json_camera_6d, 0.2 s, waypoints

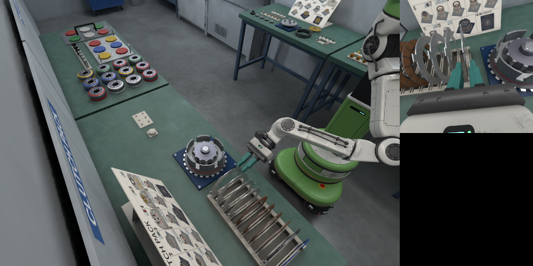R 171 138 853, -71 70 4, -57 -62 54, 18. Base. Camera 1721, 1 -66 -75
{"arm": {"position": [0.171, 0.138, 0.853], "rotation": [-0.403, -0.358, -0.842, -0.573, -0.619, 0.537], "gripper": 0.018}, "base": [0.000, 0.000, 0.000]}

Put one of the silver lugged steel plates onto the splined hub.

{"arm": {"position": [0.168, 0.140, 0.854], "rotation": [-0.403, -0.358, -0.842, -0.572, -0.620, 0.537], "gripper": 0.000}, "base": [0.000, 0.000, 0.000]}
